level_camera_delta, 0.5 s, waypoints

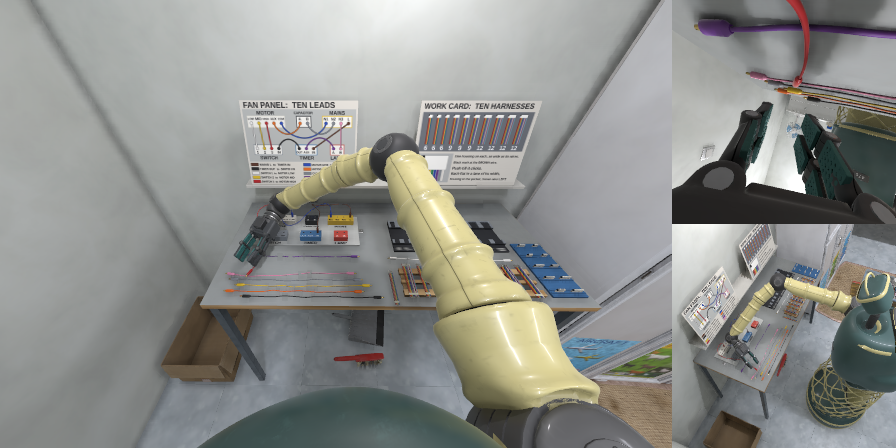R -297 567 505, -37 32 -87, 92 0 -39, 40. Base. Head -18 40. Camera 638, 0 64 77, 100 0 0

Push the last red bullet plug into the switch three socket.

R498543495501498500479 B500500500
